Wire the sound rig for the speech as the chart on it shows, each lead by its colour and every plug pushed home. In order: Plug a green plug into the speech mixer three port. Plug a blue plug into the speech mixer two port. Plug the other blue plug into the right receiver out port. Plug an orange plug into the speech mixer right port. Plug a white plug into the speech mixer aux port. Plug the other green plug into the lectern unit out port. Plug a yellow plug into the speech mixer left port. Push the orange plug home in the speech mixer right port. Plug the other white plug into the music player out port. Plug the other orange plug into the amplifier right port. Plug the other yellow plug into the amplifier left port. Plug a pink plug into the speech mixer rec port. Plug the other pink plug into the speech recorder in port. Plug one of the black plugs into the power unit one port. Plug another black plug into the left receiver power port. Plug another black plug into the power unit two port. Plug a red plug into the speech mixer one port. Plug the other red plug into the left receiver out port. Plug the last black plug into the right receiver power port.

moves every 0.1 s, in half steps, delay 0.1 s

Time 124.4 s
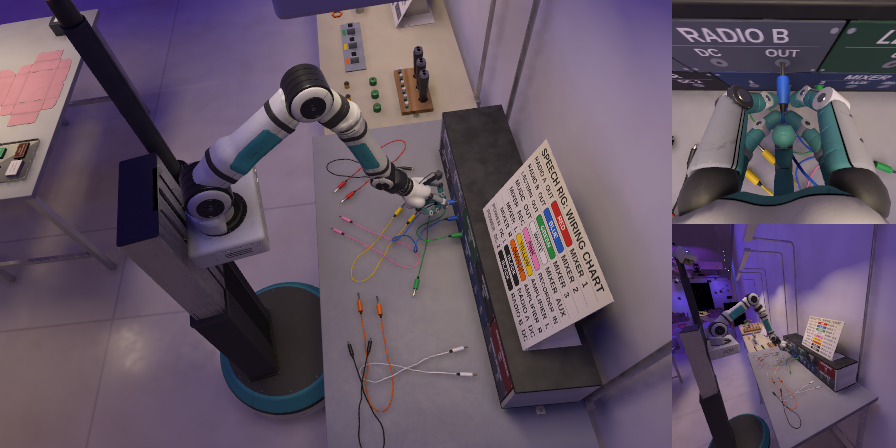C557 R542813460566575504444553436019t500475647i524492647m505505643r512483593l492496643e461673443

R519490503
R522496500m493491493
R523496499m492491492l511504493
R525496498l512504492
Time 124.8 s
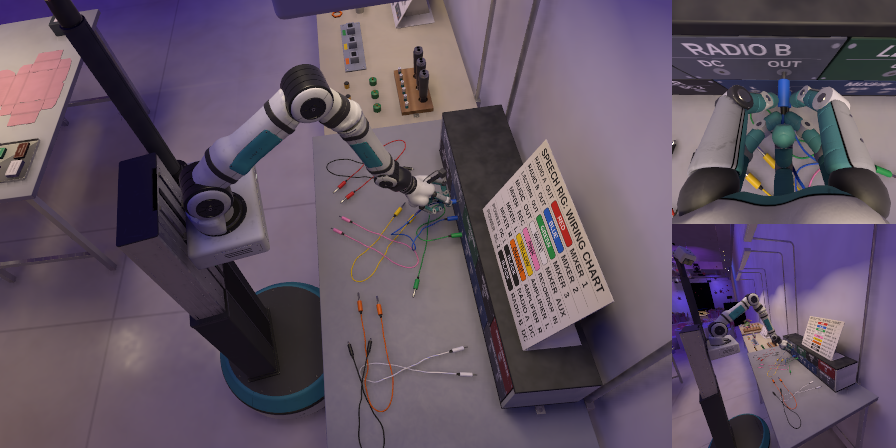C557 R545812461566575504444553436019t500475647i524492647m504507643r512483593l490498644e462674443

R528496499501500497500
R528496499m494489492l513502492
R526496500
R523496499
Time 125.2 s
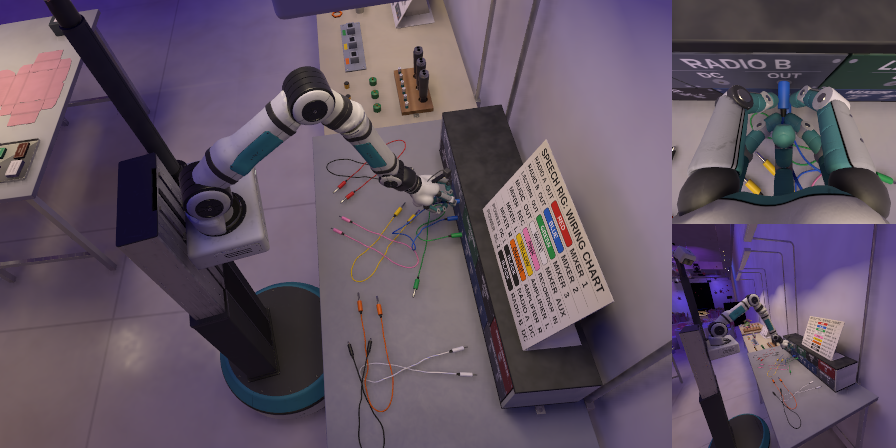C557 R548812461566575504444553436020t500475647i524492647m503508642r512483593l490499643e463675443

hold
R519496499
R508496499
R495496498
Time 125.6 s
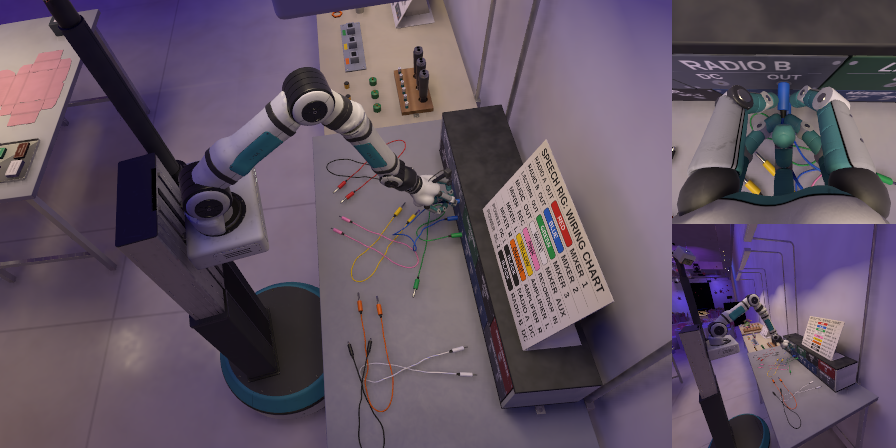C557 R548812461566575504444553436020t500475647i524492647m502508642r512483593l490500643e463675443

R495496498
hold
hold
Rm493491492
Rm504505500l494498500
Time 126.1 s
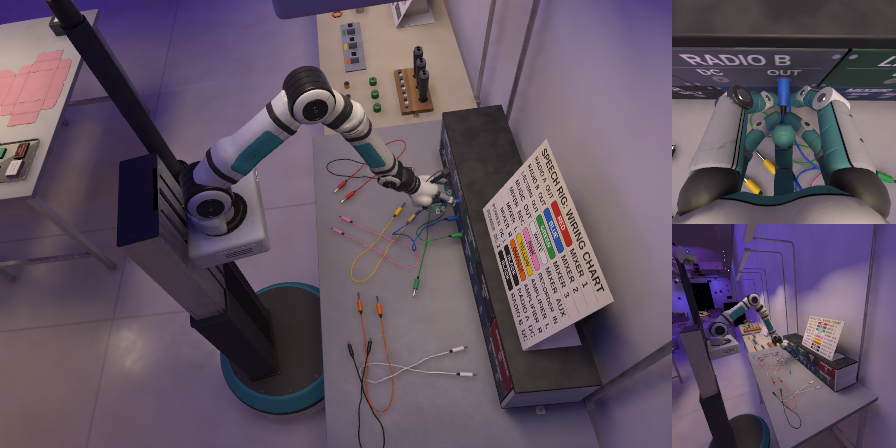C557 R547812461566575504444553437019t500475647i524492647m504505642r512483593l491497643e462674443

hold
hold
Rm506507503l494498501
Rm505506504l495498502
